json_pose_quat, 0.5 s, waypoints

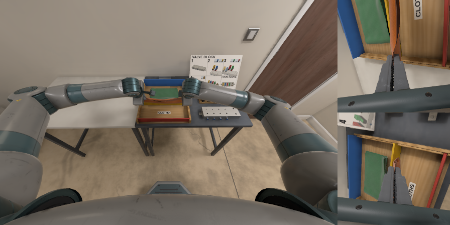R 656 -96 163, 58 0 -82, -82 0 -58, 3. L 663 163 158, 57 0 -82, -82 -1 -57, 3. Base. Head 0 52. Camera 132 2 688, 61 0 -79, 0 -100 0
{"right": {"position": [0.656, -0.096, 0.163], "rotation": [0.213, -0.674, 0.673, -0.215], "gripper": 0.003}, "left": {"position": [0.663, 0.163, 0.158], "rotation": [0.210, -0.677, 0.673, -0.211], "gripper": 0.003}, "base": [0.000, 0.000, 0.000], "head": [-0.001, 0.907]}

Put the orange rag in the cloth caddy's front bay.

{"right": {"position": [0.684, -0.094, 0.094], "rotation": [0.213, -0.677, 0.671, -0.214], "gripper": 0.000}, "left": {"position": [0.686, 0.165, 0.088], "rotation": [0.213, -0.677, 0.672, -0.213], "gripper": 0.000}, "head": [0.000, 0.907]}
